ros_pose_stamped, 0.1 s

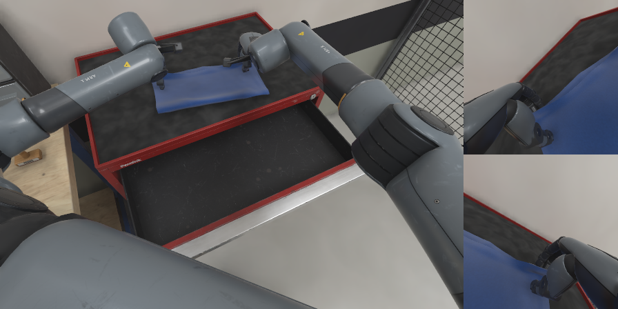R 732 206 994, 29 20 -94, 85 39 34, 26, tips 17 25 123, 25 68 125, 6 68 125, -14 68 121. L 589 420 986, -1 0 -100, -85 -52 1, 44, tips 17 -16 124, 26 -77 125, 6 -77 125, -15 -77 121. Camera 115 24 1473, 50 18 -84, 34 -94 0
right_pose: {position: {x: 0.7321, y: 0.2060, z: 0.9937}, orientation: {x: 0.527, y: 0.831, z: 0.163, w: 0.070}}
right_gripper: {position: 0.0263}
right_thumb: {thumb_x: 0.0170, thumb_y: 0.0253, thumb_z: 0.1234}
right_index: {index_x: 0.0254, index_y: 0.0682, index_z: 0.1247}
right_middle: {middle_x: 0.0056, middle_y: 0.0679, middle_z: 0.1249}
right_ring: {ring_x: -0.0145, ring_y: 0.0683, ring_z: 0.1211}
left_pose: {position: {x: 0.5888, y: 0.4202, z: 0.9860}, orientation: {x: 0.873, y: -0.488, z: -0.002, w: 0.002}}
left_gripper: {position: 0.0442}
left_thumb: {thumb_x: 0.0172, thumb_y: -0.0161, thumb_z: 0.1239}
left_index: {index_x: 0.0263, index_y: -0.0767, index_z: 0.1247}
left_middle: {middle_x: 0.0056, middle_y: -0.0771, middle_z: 0.1247}
left_ring: {ring_x: -0.0153, ring_y: -0.0774, ring_z: 0.1208}

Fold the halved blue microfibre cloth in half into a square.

right_pose: {position: {x: 0.7401, y: 0.2122, z: 0.9953}, orientation: {x: 0.522, y: 0.823, z: 0.206, w: 0.087}}
right_thumb: {thumb_x: 0.0170, thumb_y: 0.0254, thumb_z: 0.1234}
right_index: {index_x: 0.0254, index_y: 0.0681, index_z: 0.1247}
right_middle: {middle_x: 0.0056, middle_y: 0.0680, middle_z: 0.1250}
right_ring: {ring_x: -0.0146, ring_y: 0.0680, ring_z: 0.1204}
left_pose: {position: {x: 0.6013, y: 0.4291, z: 0.9864}, orientation: {x: 0.873, y: -0.488, z: -0.002, w: 0.001}}
left_gripper: {position: 0.0440}
left_thumb: {thumb_x: 0.0169, thumb_y: -0.0157, thumb_z: 0.1240}
left_index: {index_x: 0.0263, index_y: -0.0766, index_z: 0.1247}
left_middle: {middle_x: 0.0056, middle_y: -0.0774, middle_z: 0.1245}
left_ring: {ring_x: -0.0149, ring_y: -0.0775, ring_z: 0.1208}
